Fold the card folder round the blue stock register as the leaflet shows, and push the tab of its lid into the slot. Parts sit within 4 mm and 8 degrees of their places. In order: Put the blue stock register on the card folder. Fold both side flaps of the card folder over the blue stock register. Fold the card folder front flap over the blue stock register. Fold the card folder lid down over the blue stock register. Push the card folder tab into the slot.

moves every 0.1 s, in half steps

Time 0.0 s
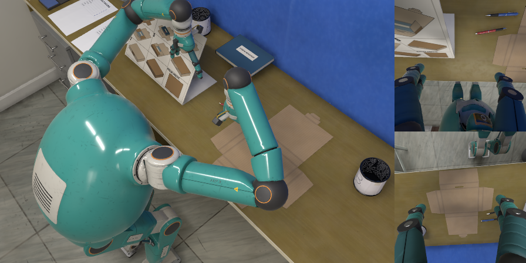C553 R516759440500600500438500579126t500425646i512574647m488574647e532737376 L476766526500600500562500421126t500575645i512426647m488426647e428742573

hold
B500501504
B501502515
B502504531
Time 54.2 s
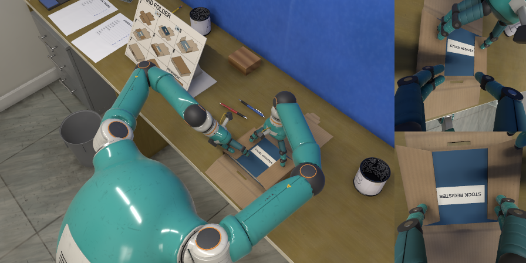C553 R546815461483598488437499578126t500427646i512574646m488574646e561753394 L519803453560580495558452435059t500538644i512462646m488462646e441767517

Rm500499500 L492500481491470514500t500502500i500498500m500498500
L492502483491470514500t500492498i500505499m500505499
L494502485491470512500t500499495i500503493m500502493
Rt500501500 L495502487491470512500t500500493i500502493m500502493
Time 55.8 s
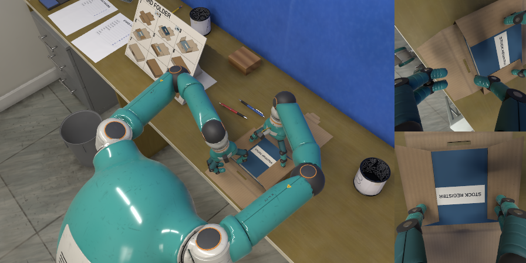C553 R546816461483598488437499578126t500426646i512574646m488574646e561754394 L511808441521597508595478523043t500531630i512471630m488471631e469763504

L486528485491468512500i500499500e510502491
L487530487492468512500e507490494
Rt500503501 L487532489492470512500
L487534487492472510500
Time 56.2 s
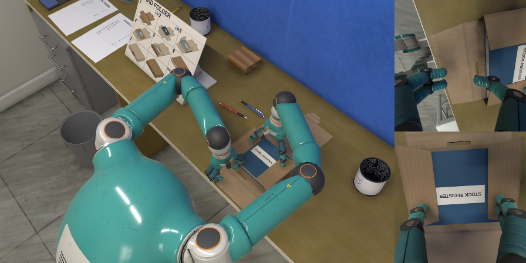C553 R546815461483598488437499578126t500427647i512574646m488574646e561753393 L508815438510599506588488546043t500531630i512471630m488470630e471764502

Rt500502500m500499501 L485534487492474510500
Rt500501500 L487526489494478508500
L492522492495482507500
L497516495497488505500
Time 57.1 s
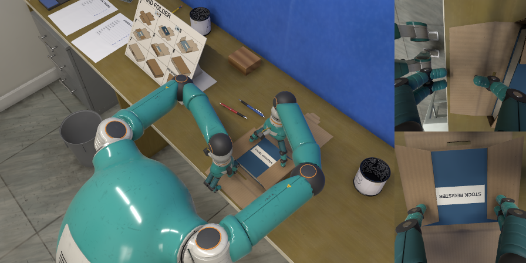C553 R546816461483598488437499578126t500426645i512574646m488574647e561753393 L504822434502600502578497563043t500531630i512471630m488470630e471771501

L502510500
L500512500
Rt500503501 L500512500
L500510500
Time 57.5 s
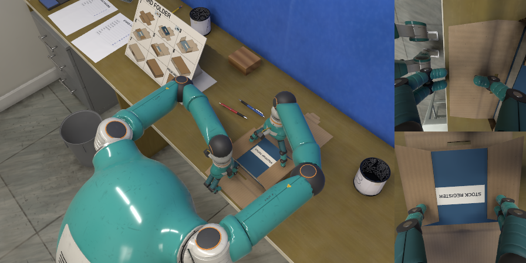C553 R546816461483598488437499578126t500426646i512574646m488574647e561753393 L504824434502600502578497563043t500531630i512471630m488470630e471772500

L502508500
Rt500503502 L502506500
hold
Rt500504502 L500502500
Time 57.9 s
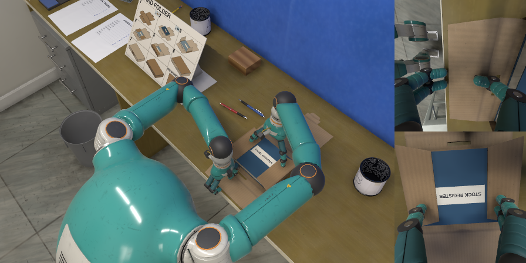C553 R546816461483598488437499578126t500426646i512574646m488574647e561753394 L504826434502600502578497563043t500531630i512471630m488470630e471773500

hold
Rt500503501
hold
Rt500502501
L500502502
Rt500501500
hold
Rt500501500 L502502500
Rt500501500m500500499 L502504502
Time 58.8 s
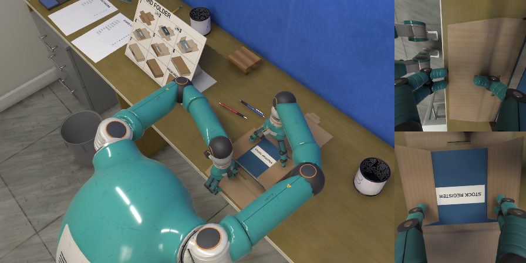C553 R546816461483598488437499578126t500426646i512574646m488574647e561753393 L504826434502600502578497563043t500531629i512471630m488470630e471773500

L502502502
Rt500501500 Lm500500501
L502502502
L503502503
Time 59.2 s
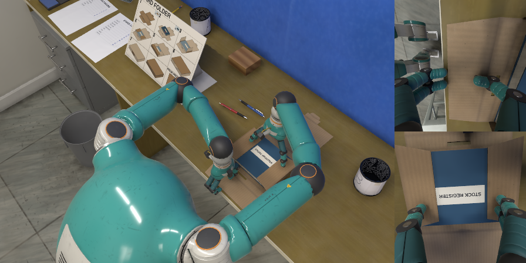C553 R546816461483598488437499578126t500425645i512574646m488574646e561753393 L505826434502600502578497563043t500531629i512470630m488470630e471773500

Rt500502501m500500501
L503502503
hold
Rt500503501 L502502502
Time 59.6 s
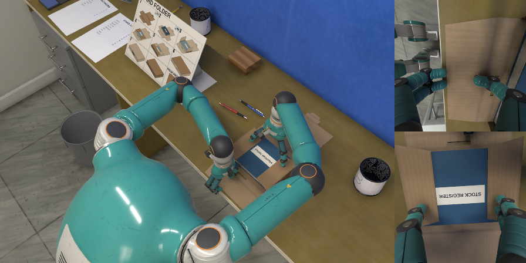C553 R546816461483598488437499578126t500426646i512574646m488574647e561753393 L505826435502600502578497563044t500531629i512470630m488470630e471773501

L504502501
hold
Rt500503501m500499500 L502502502
Rt500503502
Rt500504502
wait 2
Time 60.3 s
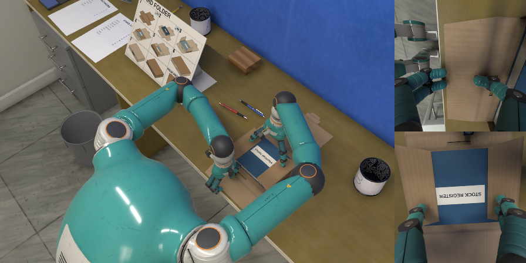C553 R546816461483598488437499578126t500426646i512574646m488574646e561753393 L505826435502600502578497563044t500531629i512470630m488470630e471773501

Rm500499501
Li500500501
Rt500503501
Lm500501501
hold
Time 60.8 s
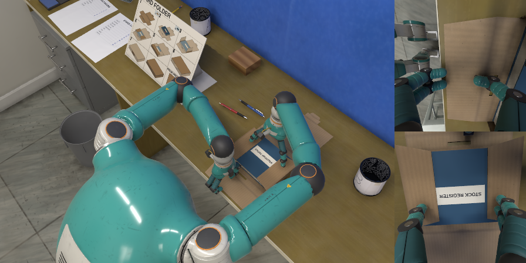C553 R546815461483598488437499578126t500426646i512574646m488574647e561753393 L505826435502600502578497563044t500531629i512470631m488470631e471773501

L502502502
L503504503
Rm500499500
L503504503
hold
L503502503
Rt500502501 L503500503
L505500503i500501500
L505498503i500501499
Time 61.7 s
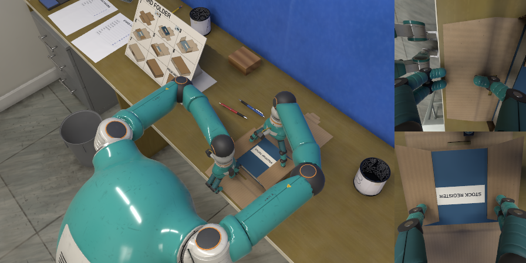C553 R546816461483598488437499578126t500426646i512574646m488574647e561753394 L506825435502600502578497563045t500531629i512469631m488469632e471772501

L503498503m500502499
L503496503i500502499m500503499
L503494503i500503499m500503498
Rt500502500 L505492503m500504498
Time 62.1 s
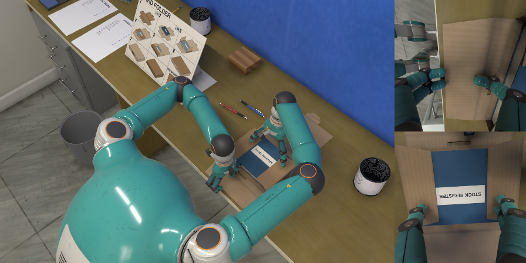C553 R546815461483598488437499578126t500426646i512574646m488574647e561753393 L506825436502600502578497563045t500531629i512469631m488469632e471772501

Rt500501500 L505492503
Rm500500499
Rm500501500 Li500504498
Rm500501500 Lm500505498
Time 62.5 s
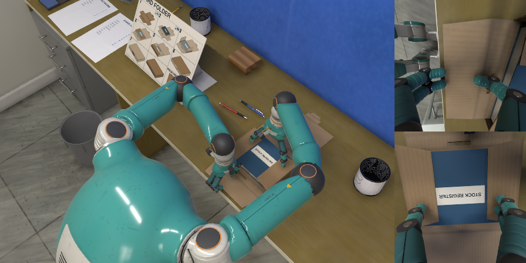C553 R546816461483598488437499578126t500426646i512574646m488574646e561753393 L506824436502600502578497563045t500531629i512469631m488469631e471771501

Rt500502501 Li500504498
Rm500499500 Li500505499m500505498
hold
L504496501m500505498
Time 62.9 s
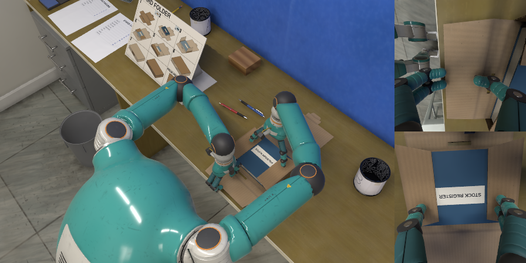C553 R546816461483598488437499578126t500425646i512574646m488574646e561753393 L506824436502600502578497563044t500531629i512470630m488470630e471771501

Rt500503501 L504494501
L507490503
Rm500499501 L507486503m500505499
L507484503
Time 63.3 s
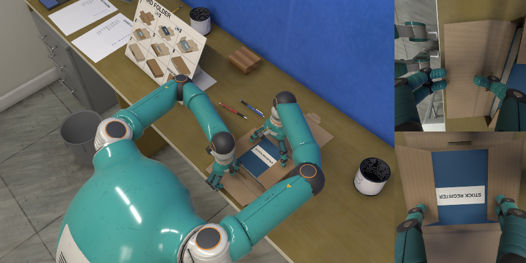C553 R546816461483598488437499578126t500426646i512574646m488574646e561753393 L506822436502600502578497563044t500531629i512470630m488470630e471770501

L507484505
L507484505i500504499
L510484506
L510482508
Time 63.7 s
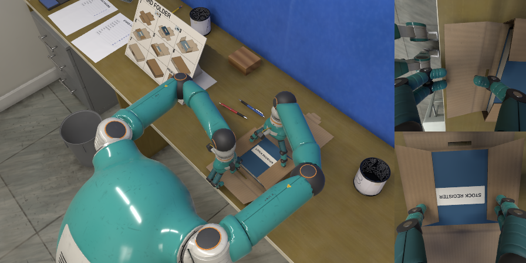C553 R546816461483598488437499578126t500426646i512574646m488574647e561753393 L507818436502600502578497563044t500531629i512470631m488470630e471769501

Rt500504502 L512482508
L512484508
L514486509
L515486511
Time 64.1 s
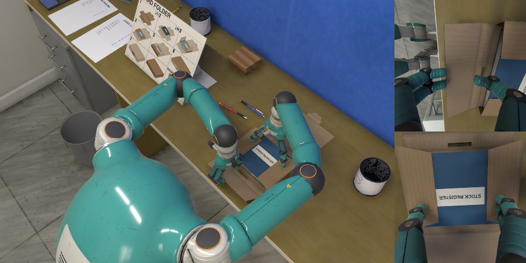C553 R546815461483598488437499578126t500426646i512574646m488574647e561753393 L508815438502600502578497563044t500531629i512470631m488470630e471766501

L515486511
Rt500503501 L517484512
L518486514
L517488512
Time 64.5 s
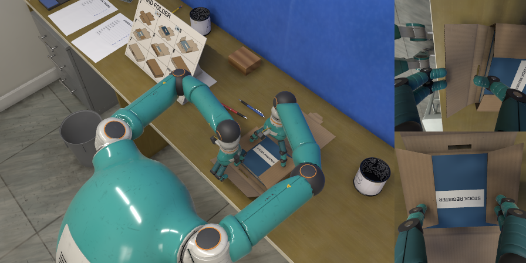C553 R546815461483598488437499578126t500426646i512574646m488574647e561753393 L511812440502600502578497563044t500531629i512470630m488470630e471764502

Rt500502500 L517492512500498500500
Rm500499500 L517494511
Rt500502501 L515496511
L508496506i500499500m500499500
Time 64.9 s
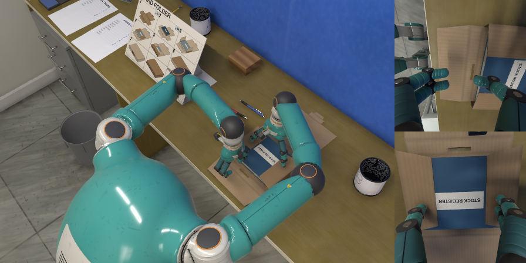C553 R546816461483598488437499578126t500426646i512574646m488574647e561753393 L513811442502600502577498563040t500531629i512474630m488474629e471763502

L503496503i500497501m500497501
Rt500503501 Lm500496501
hold
hold
L498502498500504500500
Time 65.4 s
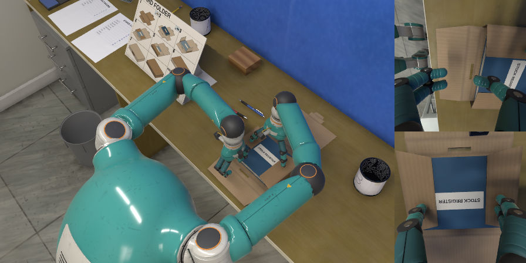C553 R546816461483598488437499578126t500426646i512574646m488574646e561753393 L514810442502600502577497563043t500531629i512471631m488471630e471763502

R500508498 L493502497500508498500
L487506497502514498500
L481508496502520498500
R502510498 L478510495502524498500
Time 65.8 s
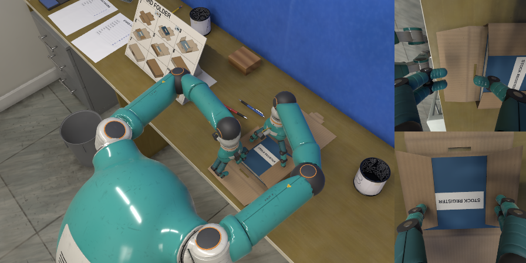C553 R546816461483598488437499578126t500426646i512574646m488574646e561753393 L511811441504600502583496555043t500531629i512471631m488470630e470764503

L478512495502526498500
L480514494501526496500
Rm500499501 L480516494501526496500
L480516494502526498500
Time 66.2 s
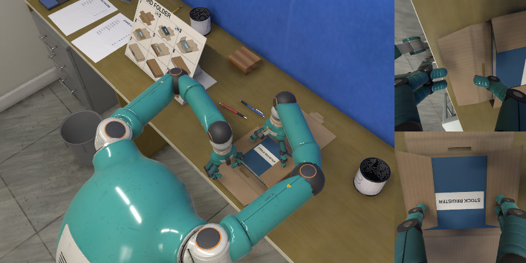C553 R546816461483598488437499578126t500426646i512574646m488574646e561753393 L506814440507600502592492538043t500531629i512471631m488470630e468765504

L483516496502524498500
L485516497501524496500
L483516498501524496500
Rt500503501 L484518500501526496500
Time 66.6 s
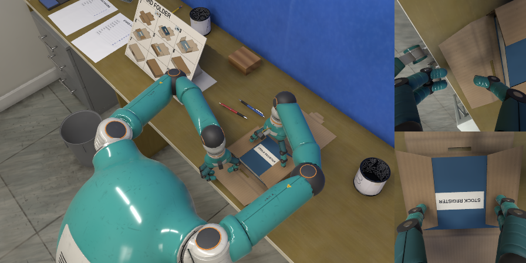C553 R546816461483598488437499578126t500426646i512574646m488574647e561753393 L503817439510599502597490522043t500531629i512471631m488470630e465768505

L484520500501526496500
L487522499501524496500
Rt500504502m500498500 L494524499501520496500
L498524500500512498500
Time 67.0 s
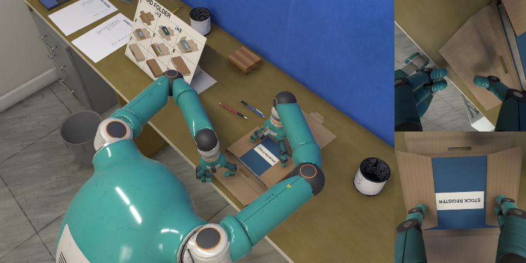C553 R546816461483598488437499578126t500426646i512574646m488574647e561753393 L500822439514599501599486502043t500531629i512471631m488470630e462770507

L500518502
hold
L502502502
Rm500498501
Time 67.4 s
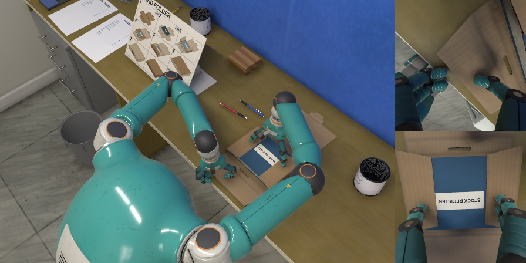C553 R546816461483598488437499578126t500426646i512574646m488574646e561753394 L500825439514599500599486500043t500531629i512471631m488470630e461772507

hold
Rt500503501
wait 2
Rt500502501 L502502502
L505502503
hold
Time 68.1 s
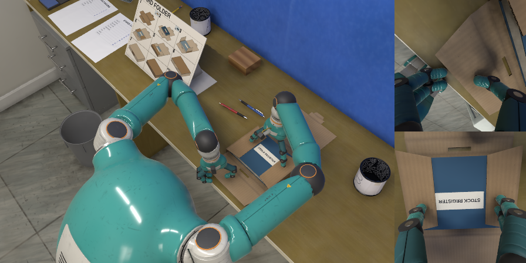C553 R546816461483598488437499578126t500426646i512574646m488574646e561753393 L500825439514599500599486500043t500531629i512471631m488470630e461772507

Rm500498501 L503500503
Rt500502500 L503500503
L505500503
Rt500501500 L505500503
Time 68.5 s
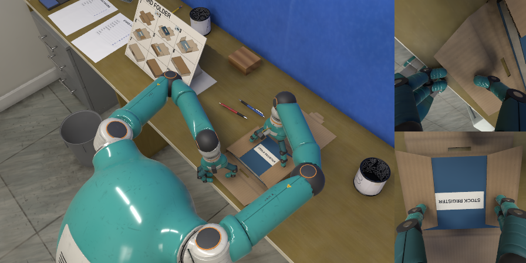C553 R546816461483598488437499578126t500426645i512574646m488574646e561754393 L501825440514599500599486500044t500531629i512470631m488470630e461772507

hold
L505500503
Rt500502501m500498501 L505500503
L505500503
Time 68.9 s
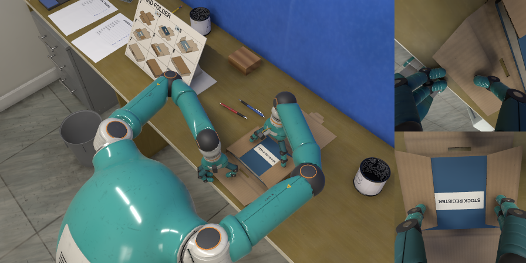C553 R546816461483598488437498578126t500425645i512574646m488574647e561754393 L501825440514599500599486500044t500531629i512469631m488470630e461772507

R500500500500500500500t500503501 L500500500
hold
R500502500t500503501m500498501 Li500503499
Rt500502501
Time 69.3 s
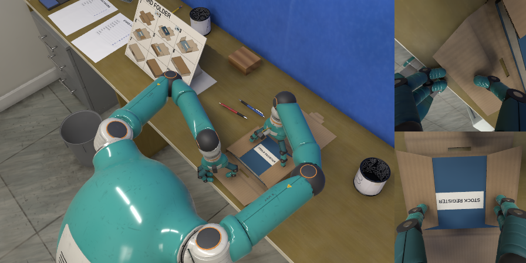C553 R546815461483598488437499578126t500427646i512574646m488573647e561753393 L501825440514599500599486500044t500531629i512469631m488470630e461772507

hold
Rt500502501
hold
R500506500t500502501 Li500503500
L502500502
L504500501
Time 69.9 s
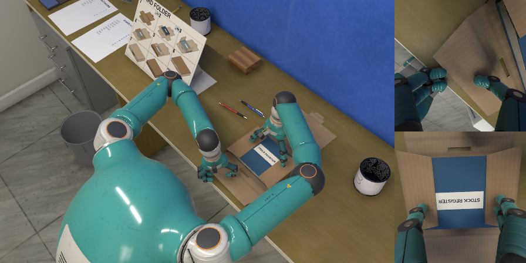C553 R546815461484598488437499578126t500427646i512574646m488573647e561753393 L501825440514599500599486500044t500531629i512470631m488470630e461772507

Rm500499500 L504498501
Rm500499500 L505496503
Rm500501500 L505492503
Rt500502501 L505490503
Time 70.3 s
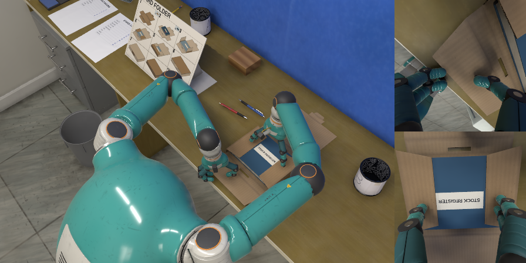C553 R546815461484598488437499578126t500427646i512574646m488573647e561753393 L502824440514599500599486500044t500531629i512469631m488470630e461771507

L505486503500502500500i500504499
L505482505500504498500
Rt500501500 L505480505502506498500
L505480505502506498500i500505498
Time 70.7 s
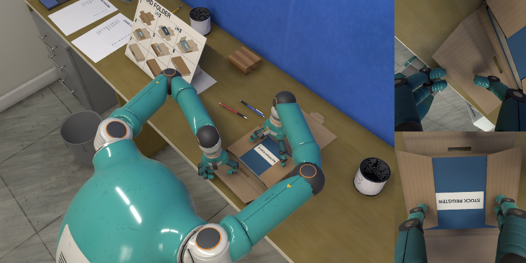C553 R546815461484598488437499578126t500427646i512574646m488574647e561753394 L502820441515599500599485498044t500531629i512469631m488470630e461769508

L507478503499508496500
Rt500501500m500499499 L509476504499512494500
L509476504501514494500
Rt500501500 L512476508502514491500i500505499
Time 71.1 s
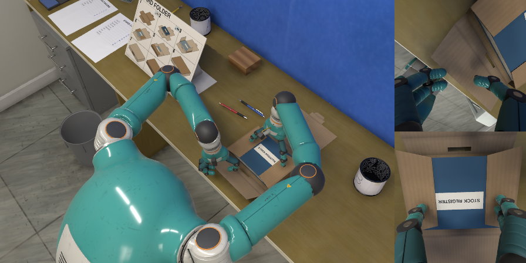C553 R546816461484598488437499578126t500426646i512574646m488574647e561754393 L503816441518598499598482492044t500531629i512470630m488470630e460766509

Rt500501501 L512476509500512492500
L514476509500512492500
Rt500502501 L514478509502514491500
Rm500500501 L515480511502514491500i500505500
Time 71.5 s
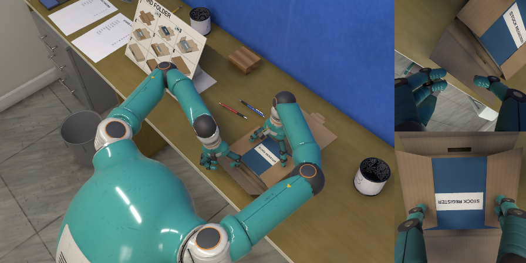C553 R546816461484598488437499578126t500426646i512574646m488574646e561754393 L505810443524597498595476482044t500531629i512470630m488470630e458763510

L517482512502514491500
L520484514502514491500
L522488514502512491500
L524494513500510492500
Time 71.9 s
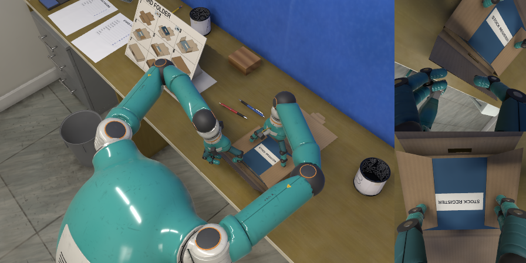C553 R546816461484598488437499578126t500426646i512574646m488574647e561754393 L509806445529596497592471473043t500531629i512472630m488470630e456760512

L522496514501508494500
L517498512501508496500
L512498509501506496500i500501500
Li500500501
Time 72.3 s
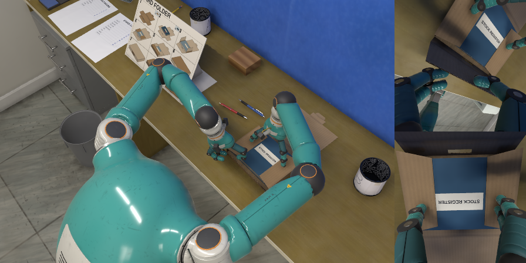C553 R546816461484598488437499578126t500426646i512574646m488574647e561754393 L512805447533594496589468468042t500531629i512474630m488470630e454761513

Li500499501
Li500498501
hold
R500506500498500502500 L502500502500504500500i500498500
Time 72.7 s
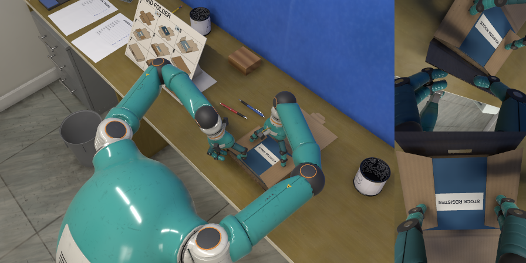C553 R546816461484598488437499578126t500426646i512574646m488574647e561753393 L513805448533594496589467467043t500531629i512472631m488470630e454761513

R502506500497500505500 L508498506500508500500i500498500
R502506500495500507500t500502501 L513496511500512502500
R502506500496500509500 L518498516500512502500
R500506502496500509500t500502501 L522500517500512502500
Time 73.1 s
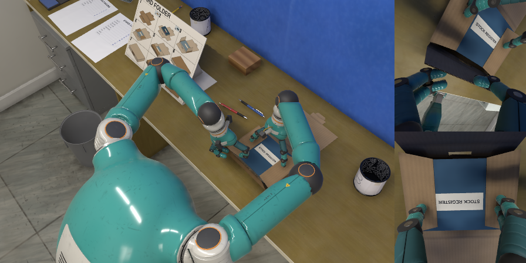C553 R546815461479597486437498578126t500426646i512574646m488574647e560754395 L515804450532595494586468461044t500531629i512470631m488470630e453760513

R500508502495500507500 L525502519500512502500e498494500
R500508502495500507500m500499500 L525504519500510502500
R502508500496500509500 L523506519500510502500
R500508500496500509500 L523512519500512502500
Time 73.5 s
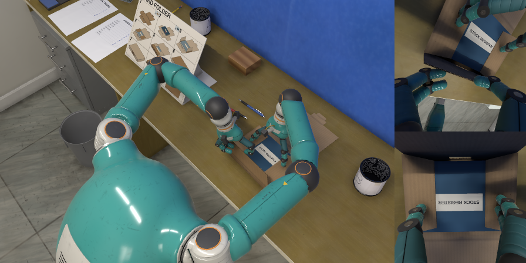C553 R547815461475595483438498578126t500425646i512574646m488575646e558756397 L519804453530595492584470456045t500532629i512469631m488470630e453759513

R500508502495500507500 L520518518500514502500i500501500
R500508502496500509500t500503501m500498501 L518522514500516502500t500499501
R500508502496498509500 L516528515502518502500t500498501
R500508502495498507500 L513534513503516503500i500502502
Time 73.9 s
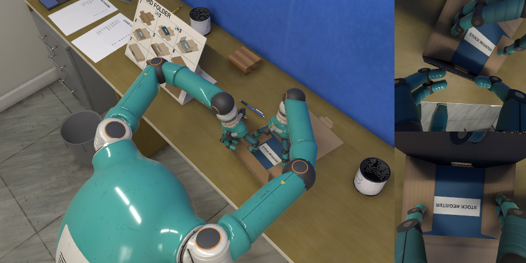C553 R547815461469593479438497578126t500424645i512574646m488575646e556757400 L524805457529595489581470450046t500533628i512469628m488470630e452760513

L511538512t500496502i500502503
Rm500497501 L509544510t500496502i500500503m500501500
L506548509t500494501i500501503m500503500
Rt500504502 L504550507503514505500
